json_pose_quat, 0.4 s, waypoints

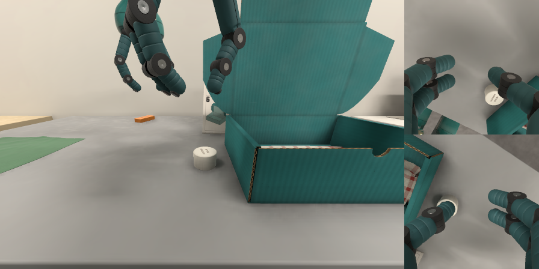R 344 8 162, 1 0 -100, -54 84 0, 35, tips 0 -26 145, 12 25 147, -12 25 147. L 517 124 161, -1 0 -100, 54 -84 -1, 35, tips 0 26 145, 12 -25 147, -12 -25 147. Base. Head 0 19. Camera 189 0 152, 95 0 -33, 0 -100 0
{"right": {"position": [0.344, 0.008, 0.162], "rotation": [0.004, -0.280, 0.960, -0.001], "gripper": 0.035, "thumb": [0.000, -0.026, 0.145], "index": [0.012, 0.025, 0.147], "middle": [-0.012, 0.025, 0.147]}, "left": {"position": [0.517, 0.124, 0.161], "rotation": [0.003, -0.960, -0.281, 0.002], "gripper": 0.035, "thumb": [0.000, 0.026, 0.145], "index": [0.012, -0.025, 0.147], "middle": [-0.012, -0.025, 0.147]}, "base": [0.000, 0.000, 0.000], "head": [0.000, 0.331]}

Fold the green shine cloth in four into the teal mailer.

{"right": {"position": [0.338, 0.080, 0.155], "rotation": [0.004, -0.135, 0.991, 0.004], "thumb": [0.000, -0.027, 0.145], "index": [0.012, 0.026, 0.147]}, "left": {"position": [0.544, 0.143, 0.155], "rotation": [0.003, -0.991, -0.137, 0.003], "index": [0.012, -0.026, 0.147], "middle": [-0.012, -0.026, 0.147]}, "head": [0.002, 0.331]}
